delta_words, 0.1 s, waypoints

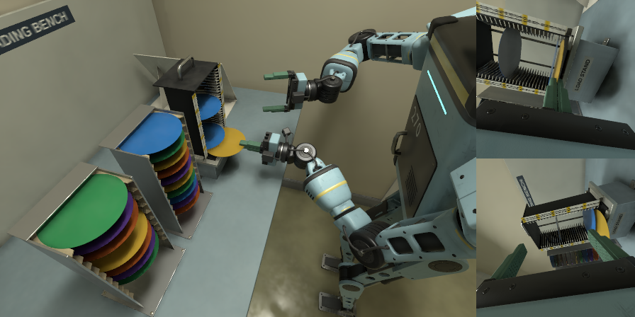R 77 434 695, -100 0 -6, 0 100 0, 110. L -7 566 595, -95 0 32, 0 100 0, 0. Base. Camera 694, -3 73 68, 100 4 0

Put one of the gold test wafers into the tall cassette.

R right 1 L left 5 away 3 cw 1 B500500500
